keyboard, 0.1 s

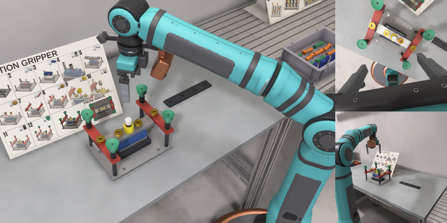R -70 721 809, 0 100 0, 20 0 98, 110. Base. Camera 1031, 3 72 70, 100 -4 0

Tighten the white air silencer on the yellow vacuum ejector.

esc
